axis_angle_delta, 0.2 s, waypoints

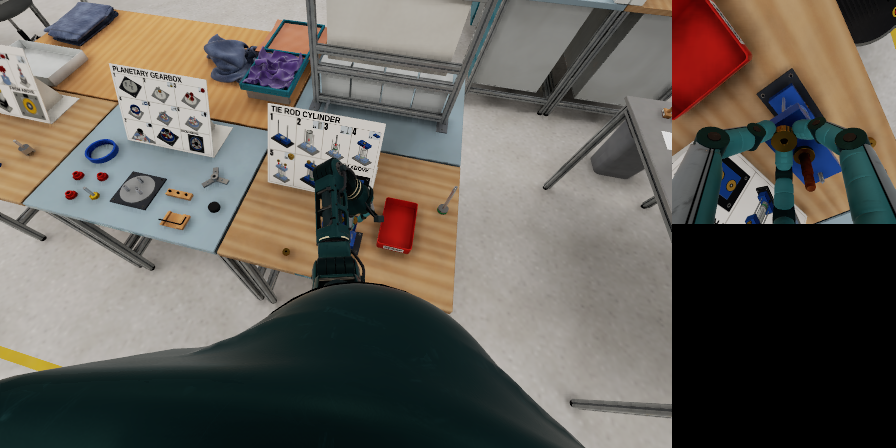R 546 57 958, -1 0 -100, -38 92 0, 20, tips 0 -18 151, 16 9 152, -15 9 152. Base. Camera 95 15 1720, 48 11 -87, 21 -98 0

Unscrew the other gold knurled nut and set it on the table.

position: 0.0 0.0 0.4; rotation: -0.02 -0.06 1.00 10.5; gripper: 0.6; thumb: 0.0 1.6 -0.8; index: -2.1 -1.2 -1.3; middle: 2.2 -1.3 -1.4
base: 0.0 0.0 0.0
